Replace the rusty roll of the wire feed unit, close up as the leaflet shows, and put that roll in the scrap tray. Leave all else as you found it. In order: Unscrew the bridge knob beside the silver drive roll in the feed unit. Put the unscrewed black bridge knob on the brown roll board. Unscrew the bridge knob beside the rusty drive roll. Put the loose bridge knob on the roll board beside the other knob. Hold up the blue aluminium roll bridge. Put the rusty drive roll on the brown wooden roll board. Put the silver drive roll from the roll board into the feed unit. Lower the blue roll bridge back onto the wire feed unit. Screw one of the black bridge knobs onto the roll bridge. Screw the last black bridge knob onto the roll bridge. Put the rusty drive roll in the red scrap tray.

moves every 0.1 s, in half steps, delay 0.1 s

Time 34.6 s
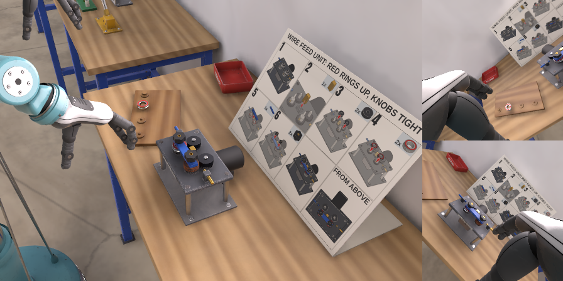C540 R447629388500600500584500554096t515488623i521606624m504606625e384578316 L407607467500600500416500446096t515512623i521394624m504394625e362549523

hold
B502496497
B506485491
B512472482
B517459475
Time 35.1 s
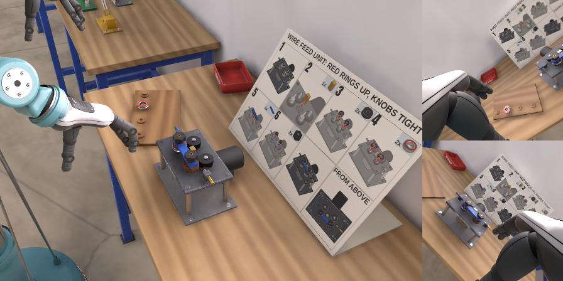C540 R452628379500600500586500551096t515488623i521606624m504606625e386578311 L416607460500600500414500449096t515512623i521394624m504394625e371549518

B520451470
B521448467
B521449468
B519455472
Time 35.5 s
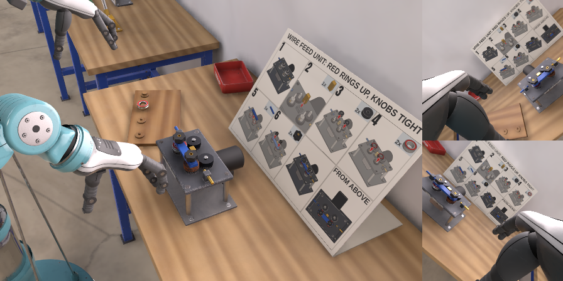C540 R468629353500600500591500542096t515488623i521606624m504606625e395578292 L440607437500600500409500458096t515512623i521394624m504394625e399549500

B515465478
B509477485
hold
hold
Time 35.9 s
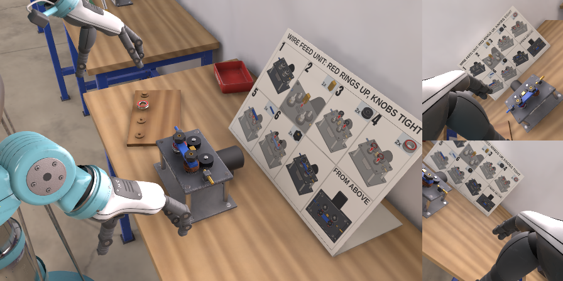C540 R474629342500600501592500539096t515488623i521606624m504606625e398578282 L448607427500600500408500461096t515512623i521394624m504394625e413549489

hold
hold
hold
hold
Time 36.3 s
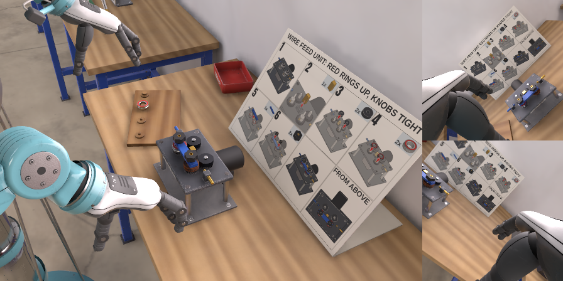C540 R473629343500600500592500539096t515488623i521606624m504606625e398578283 L447607428500600500408500461096t515512623i521394624m504394625e412549490

hold
hold
hold
hold
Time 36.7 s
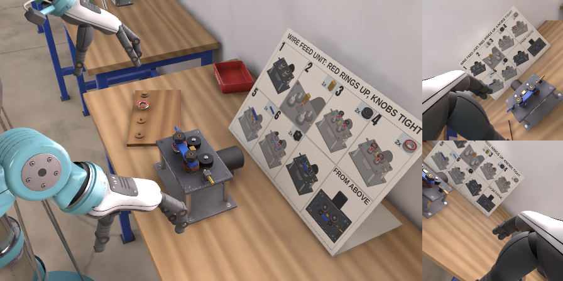C540 R472629343500600500592500539096t515488623i521606624m504606625e398578283 L447607428500600500408500461096t515512623i521394624m504394625e412549490

hold
hold
Li501500500
Li502500500m501500500
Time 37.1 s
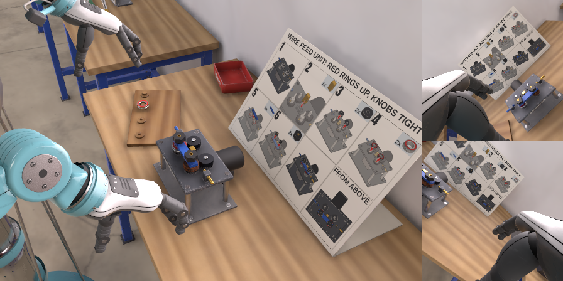C540 R473629343500600500592500539096t515488623i521606624m504606625e398578283 L447607428500600500408500461096t515512623i522395624m504394625e412549490

Li502500500m502500500
hold
hold
hold
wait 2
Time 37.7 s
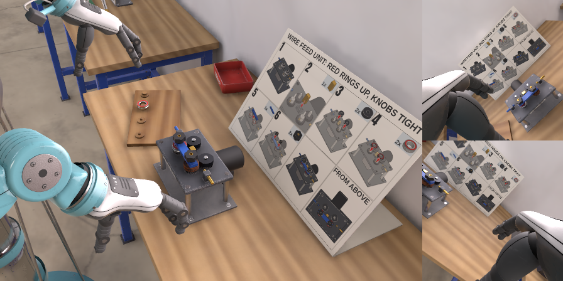C540 R473629343500600500592500539096t515488623i521606624m504606625e398578283 L447607428500600500408500461096t515512623i523394624m506394625e412549490

Rm500499500
Ri498500500m500485500
Ri496500500m500453485
Ri495500500m501445465
Rm502459453
Ri498500500m502483465
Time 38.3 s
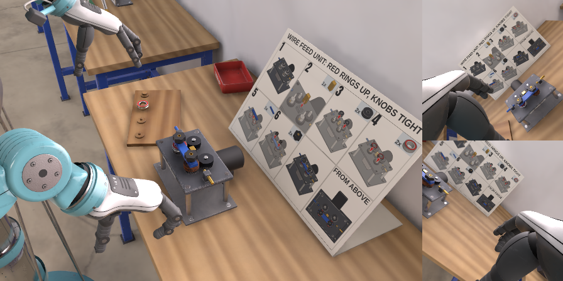C540 R473629343500600500592500539074t515488623i516605624m505548592e398578283 L447607428500600500408500461096t515512623i523394624m506394625e412549490

hold
Rm501499494
hold
R508504504t500503501i500497501 L504506501500504500500t500499500i501501500m500502500
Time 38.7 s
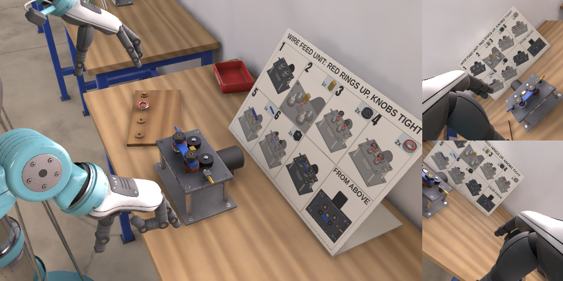C540 R473629343500600500592500539072t515488623i516605624m506544575e398578283 L447607428500600500408500461096t515512623i523394624m506394625e412549490

R521508508t500509503i500491503m500500498 L514516504500514500500
R538514513t500503501i500497501m499500500 L521528508500522500500t500496501i500503501m501500500
R547516516500498500500t500514503i500486503m500500499 L529536511500528500500t500497501m500503500
R550518517t500501500i499500500m500500501 L531540511500532500500t500495501i500505501m500505500
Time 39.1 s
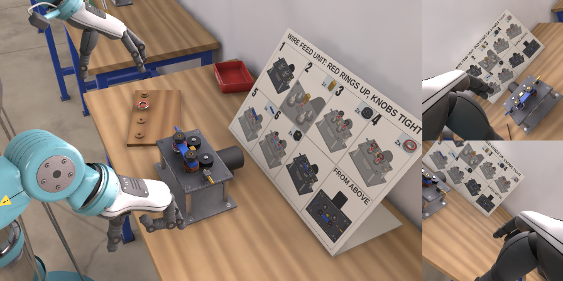C540 R479632346500600500592500539061t515495625i516598626m506544573e404581286 L451612429500600500403500475096t515509624i524397625m507395625e410549493

R550518517t500505501i500496501 L533540512500532500500
R548518518500498500500t500516501i500485501m500500498 L531540511499532498500t500495500i500505500m500505500e489498516
R550518517t500499499i500501499m500500501 L531540511497532499500t500494501i500502500m500503500
R550518517t500496498i500505498 L533540510498534501500t500481501i499508501m500509500
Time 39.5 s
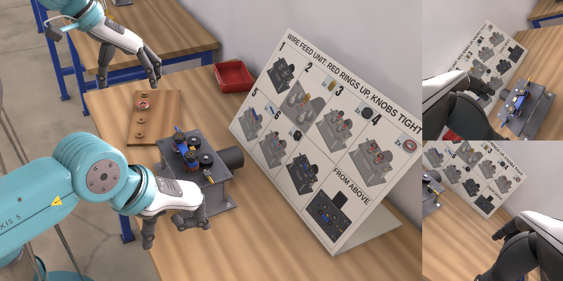C540 R489635349499600500592501540044t515506627i515586628m506544573e413584292 L457620431500600501400500496087t516504624i524403626m506401625e408549496

R551518519501498497500t500493498i500508498 L533542510500534500500t500498500i500503500m500504500
R550518517t500510501i500490501m500500499 L533540510500532500500t500500499i500503499m500505500
R550518517t500500499i500500499m500499500 L531540511500532500500i501501499
R548518518500498500500t500501499i500499499 L531540511497532499500t500498499i500504500m500504500
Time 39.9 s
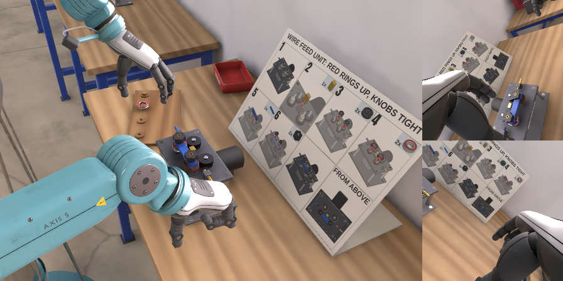C540 R501640353500600500591500541046t515505626i515588627m506544574e421587299 L465630434499600501403499524075t515498625i524408625m506408625e408550496

R550520517t500498499i500502499 L531542511497532499500t500489501i500505501m500506500
R550520517t500503500i500496500 L531540511500532500500t501475499i499512501m500513499e520490477
R550518517t500505500i500495500m500501500 L530540509500532500500t500498500i500503500m500503500e525486468
R545516517500498500500 L528538508498532501500t499503499i500501499m500501500e526492464
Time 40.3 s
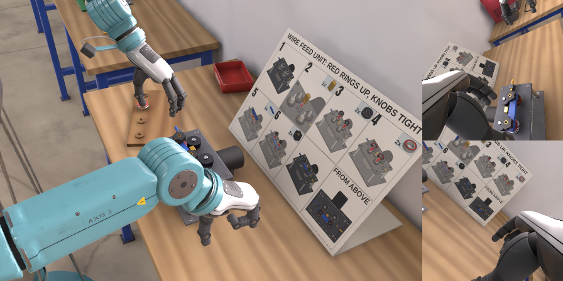C540 R511644357500600500591500542045t515505625i515588626m506543574e429588307 L471639436499600500411499546049t516482625i523417626m506418625e411549492

R543516515t500504500i500496500 L520538504498530501500i501500499
R538514513t500507500i500493500m500500499 L520532504500524500500
R523508507t500501500i500499500m500499500 L521516506501514497500t500501500i500501500
Rt500507500i500493500 L515500506e511494482
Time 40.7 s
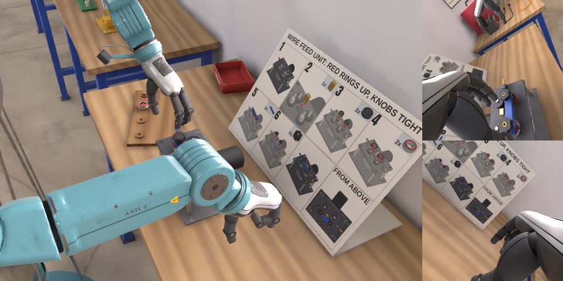C540 R519647360499600500590501543037t515511625i515582626m506544574e435588314 L476645437500600500421500561058t515490624i524417625m506416625e418544480

Rt500499500i500501500m500500501 Le489518518
R499498503 L496500501e480530530
Rm500501500 Le475538532
Ri500502500 Le473542528
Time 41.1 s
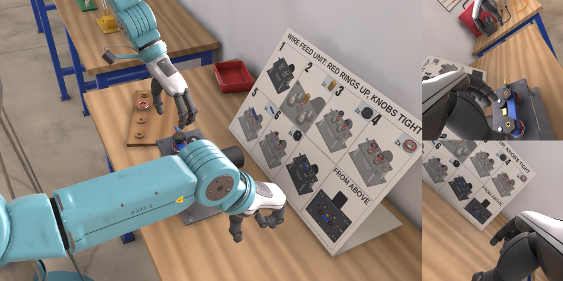C540 R519647360500600500590500543037t515511625i515582626m506543575e435588314 L476645437500600500421500561059t515490624i524417625m506416625e415549485

Le474544523
Le473544520
Le471546516
Le472548509
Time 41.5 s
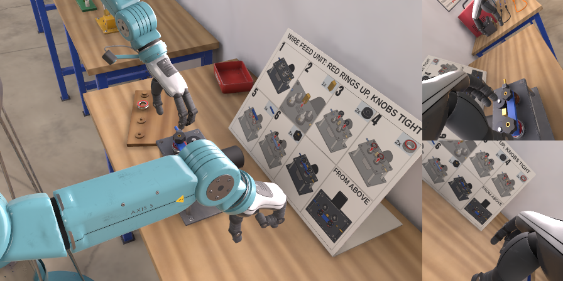C540 R519647360500600500590500543039t515510625i515584626m506544574e435588314 L476645437500600500421500561059t515490624i524417625m506416625e409558489

Le470548506
Le471548501
R509504503t500501500 L504510501500506500500t500499500e482540489
R528512510500498500500t500508500i500492500m500500499 L515526506500520500500t501492500i500504500m500504500
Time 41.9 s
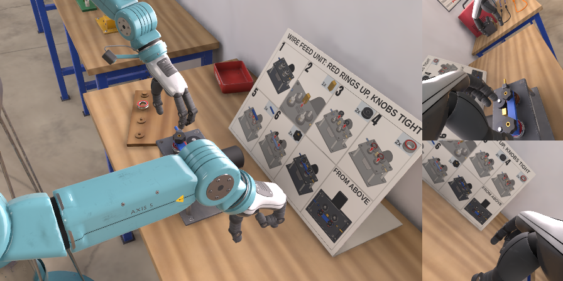C540 R520647360500600500590500543039t515510625i515584626m506544574e436588315 L476646438500600500422499562059t515490624i524417625m506416625e404568489

R541516516t500502500i500499500m500499500 L521536506500526500500t500498500i500502500m500501500
R543516515t500504500i500496500 L521534506499524498500t500496500i500502500m500502500
R529512511t499500500i500500499 L511526503499520498500t501482497i499510499m500509498
R512504504t499500500i500499500 Lt500498500i500501500m500501500
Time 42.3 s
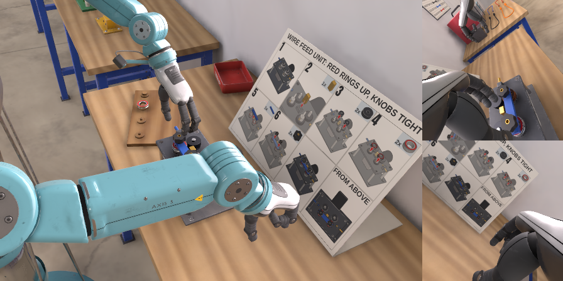C540 R527650363499600500590501544032t515515625i515580626m506543574e443586323 L480652439500600500432500574051t515485624i524419625m506418625e406572480

Rt500499500 L500502500t500504500i500499500m500500501
hold
hold
R502500499
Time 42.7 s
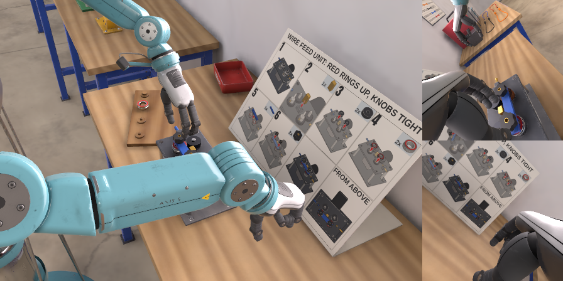C540 R528650363499600500590500544032t515514625i515579626m506543574e443586323 L480653439500600500434500575049t515484624i523421625m506420626e406573479

hold
R500498500
Re500508494 Le503502508
hold
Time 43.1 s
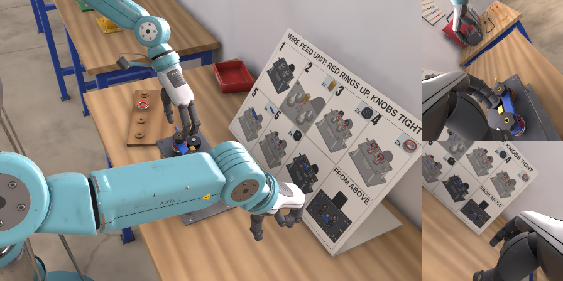C540 R528650363500600500590500544032t515514625i515579626m506543574e443587323 L480653439500600500434500575050t515485624i523421625m506420626e406573479

Re499514492 Le502506512
Re499516492 Le501506515
Re499518492 Le501508516
Re499516492 Le502508514
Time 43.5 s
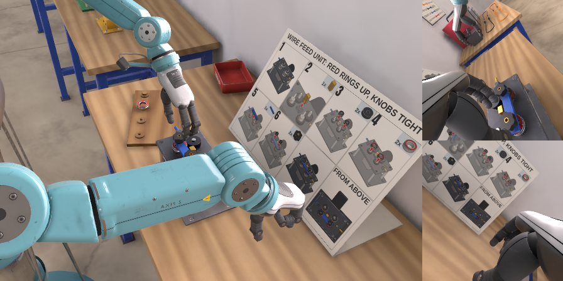C540 R528650363500600500590500544032t515514625i515579626m506543574e443590321 L480653439500600500434500575050t515485624i523421625m506420626e406574482

Re501518491 Le502508514
Re501520489 L500498500e501510516
Re501522489 Le502512518
Re501524489 Le502512518
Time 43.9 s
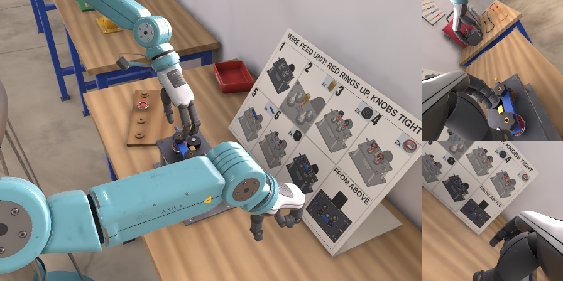C540 R528650363500600500590500544032t515514625i515579626m506543574e443594319 L480652438500600500434500575050t515485624i523421625m506420626e407576486

R500498500e503526489 Le502512518
Re503526489 Le504514518
Re503528491 Le504514518
Re505530490 Le504516520
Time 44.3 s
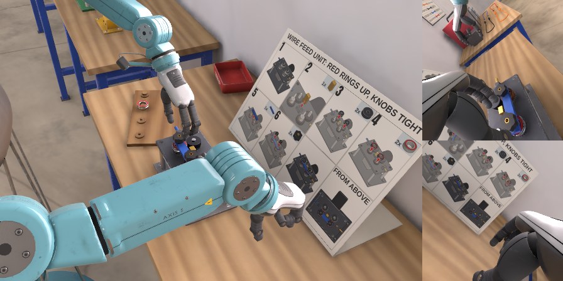C540 R528650363500600500590500544032t515514625i515579626m506543574e444600317 L480653439500600500434500575050t515485624i523421625m506420626e407579490

Re506530487 Le504518520
Re507530489 Le504518520
Rm500501500e508532491 Le504518518
Re508532491 Le504518518
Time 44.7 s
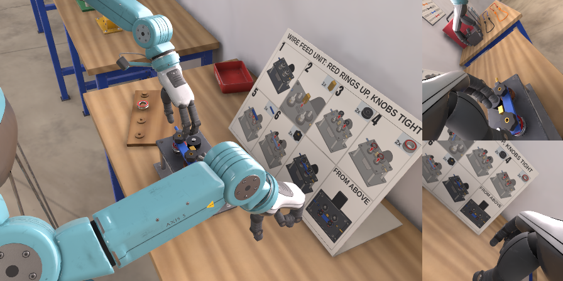C540 R528650363500600500590500544032t515514625i515579626m506543574e445606315 L480652439500600500434500575050t515485624i523421625m506420626e408583494

Re510532491 Le504520518
Re510532491 L500498500e506520517
Re510532492 Le506520517
Re510532492 Le505520515
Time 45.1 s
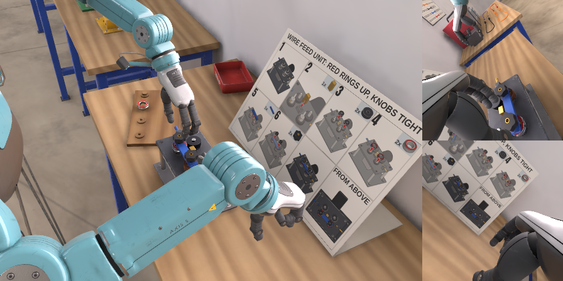C540 R528650363500600500590500544033t515514625i515579626m506544574e447613313 L480652439500600500434500575050t515485624i523421625m506420626e409587498

Re513530494 Le505522515
Re513530494 Le506522513
Re513530494 Le506520513
Re513530496 Le506520513
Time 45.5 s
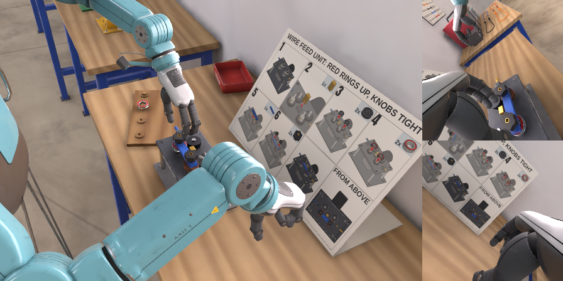C540 R528650363500600500590500544033t515514625i515579626m506544574e450620311 L480652439500600500434500575050t515485624i523421625m506420626e410591501

Re513530496 Le506522513
Re513530496 Le506522513
Re516530497 Le506522513
Re516530497 Le508522512
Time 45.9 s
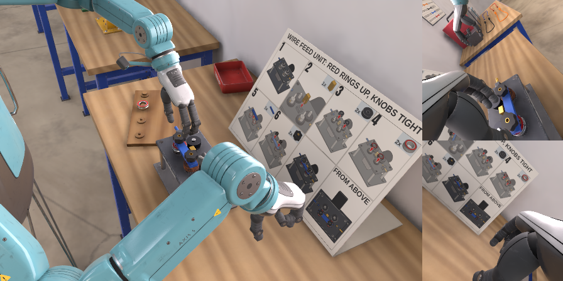C540 R528650363500600500590500544033t515514625i515579626m506544574e453626311 L480652439501600500434500575050t515485624i523421625m506420626e411596504

Re516530497 Le508522510
Re516528499 Le508522510
Re516528499 Le508522510
Re518528498 Le509520510
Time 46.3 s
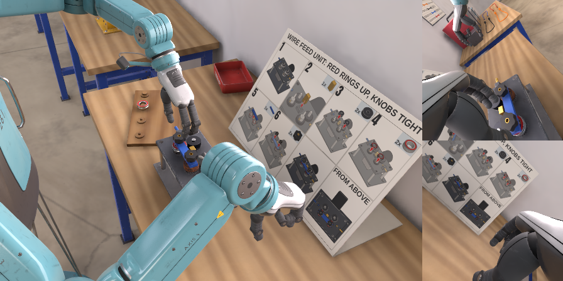C540 R528650363500600500590500544033t515514625i515579626m506544574e456632310 L480652439500600500434500575050t515485624i523421625m506420626e413601506

Re519530500 Le509522510
Re520530502 Le509524510
Re520528502 Le509524510
Re520526502 Le511522509
